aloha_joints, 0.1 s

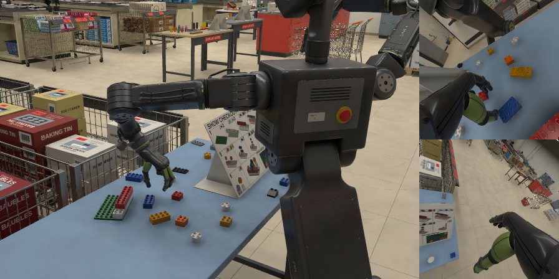R joints -19 137 37 104 110 -59 44, 481 -248 494, 0 0 -100, 100 0 0, 96, tips 15 -12 123, 21 106 124, 4 106 125, -13 107 122, -28 104 102. L joints 75 74 -109 86 124 -74 -125, 314 403 70, -1 0 -100, 53 85 0, 46, tips 15 -16 124, 24 -77 125, 6 -78 125, -10 -40 64, -22 -40 58. Torso joints 467. Base. Camera -1021 627 748, 90 -28 -35, -29 -96 2
[1.302, 1.288, -1.905, 1.494, 2.167, -1.283, -2.175, 0.48, 0.015, -0.016, 0.124, 0.024, -0.077, 0.125, 0.006, -0.078, 0.125, -0.010, -0.040, 0.064, -0.022, -0.040, 0.058, -0.325, 2.386, 0.650, 1.822, 1.921, -1.034, 0.768, 1.00, 0.015, -0.012, 0.123, 0.021, 0.106, 0.124, 0.004, 0.106, 0.125, -0.013, 0.107, 0.122, -0.028, 0.104, 0.102, 0.467, 0.000, 0.000, 0.000]

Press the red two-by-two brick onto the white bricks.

[1.280, 1.200, -1.886, 1.562, 2.123, -1.236, -2.101, 0.49, 0.015, -0.016, 0.124, 0.024, -0.077, 0.125, 0.006, -0.077, 0.125, -0.010, -0.040, 0.065, -0.022, -0.040, 0.059, -0.323, 2.385, 0.649, 1.824, 1.920, -1.034, 0.769, 1.00, 0.015, -0.012, 0.123, 0.021, 0.106, 0.124, 0.004, 0.106, 0.125, -0.013, 0.107, 0.122, -0.028, 0.104, 0.102, 0.467, 0.000, 0.000, 0.000]
